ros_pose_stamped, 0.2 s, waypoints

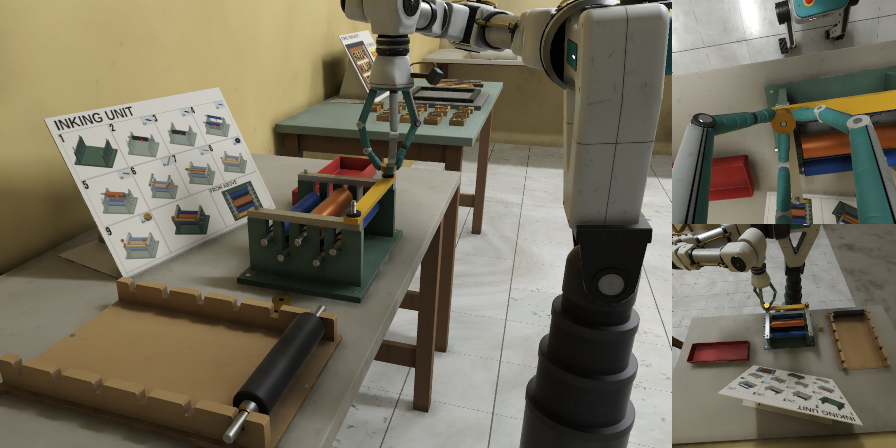R 361 -214 156, 0 0 -100, 68 74 0, 23, tips 0 -18 199, 15 9 199, -16 9 199. Camera 179 836 457, 24 -90 -37, -97 -26 0
pose: {position: {x: 0.3609, y: -0.2143, z: 0.1560}, orientation: {x: 0.363, y: 0.932, z: 0.000, w: 0.002}}
gripper: {position: 0.0227}
thumb: {thumb_x: 0.0000, thumb_y: -0.0175, thumb_z: 0.1990}
index: {index_x: 0.0151, index_y: 0.0091, index_z: 0.1990}
middle: {middle_x: -0.0158, middle_y: 0.0088, middle_z: 0.1992}

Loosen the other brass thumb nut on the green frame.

pose: {position: {x: 0.3609, y: -0.2149, z: 0.1579}, orientation: {x: 0.359, y: 0.934, z: 0.000, w: 0.001}}
gripper: {position: 0.0078}
thumb: {thumb_x: 0.0000, thumb_y: 0.0017, thumb_z: 0.1927}
index: {index_x: -0.0064, index_y: -0.0068, index_z: 0.1890}
middle: {middle_x: 0.0066, middle_y: -0.0067, middle_z: 0.1891}
